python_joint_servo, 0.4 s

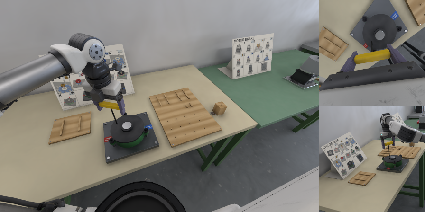R joints -70 111 73 119 63 94 -21, 621 32 179, 0 0 -100, -54 -84 0, 84. Torso joints 605. Base. Camera 246 -27 535, 66 -24 -72, -34 -94 0
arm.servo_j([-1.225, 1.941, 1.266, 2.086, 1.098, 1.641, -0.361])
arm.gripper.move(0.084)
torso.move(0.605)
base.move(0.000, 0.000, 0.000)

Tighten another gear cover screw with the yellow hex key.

arm.servo_j([-1.308, 1.945, 1.232, 2.153, 1.074, 1.629, -1.180])
arm.gripper.move(0.074)
